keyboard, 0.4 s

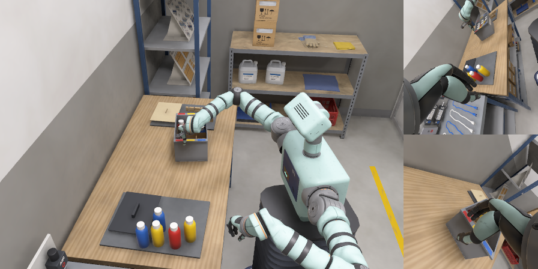R -113 1090 1413, -10 99 6, -38 -9 92, 44, tips 13 11 105, 18 67 105, 4 67 106. L 109 966 729, -5 100 3, 60 6 -80, 12, tips 12 -27 105, 17 -52 105, 4 -51 106. Base. Camera 1307, -1 60 80, 100 1 0

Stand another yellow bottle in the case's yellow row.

R> d10 s95 q14 l1 L> x1
